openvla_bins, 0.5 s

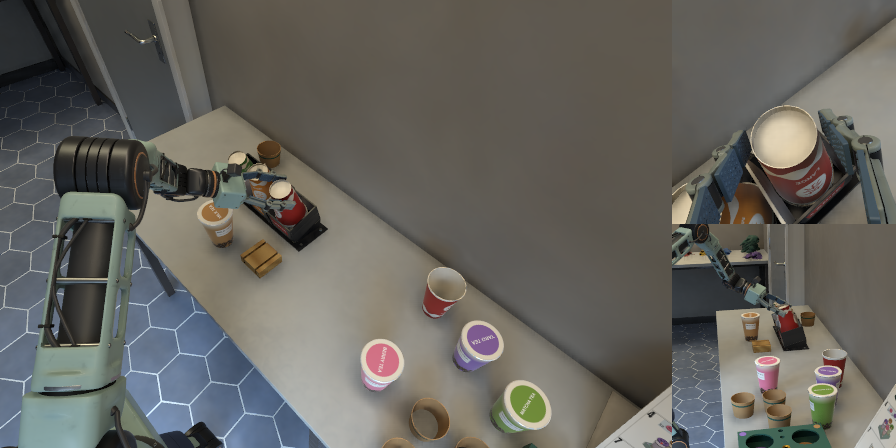R -139 -85 1013, 80 4 60, 32 82 -48, 76. Base. Camera 915, 6 -63 -78

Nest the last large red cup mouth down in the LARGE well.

131 124 83 128 128 128 141 128 128 128
